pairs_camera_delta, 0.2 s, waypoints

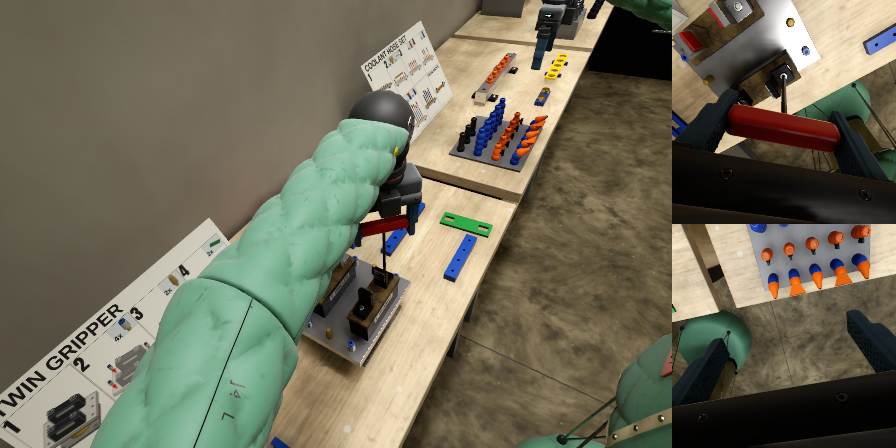R 516 -422 957, 11 71 69, 54 -63 56, 110. L 82 15 657, 11 71 70, 98 -21 6, 83. Base. Camera 738, -11 -71 -70

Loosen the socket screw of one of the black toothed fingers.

R: position x=+0 y=+0 z=+0 | L: position x=-1 y=+0 z=+0 rotation rx=-2.9 ry=-19.2 rz=-18.8 grip=-23 | base forward=+0 left=+0 turn_left=+0.0
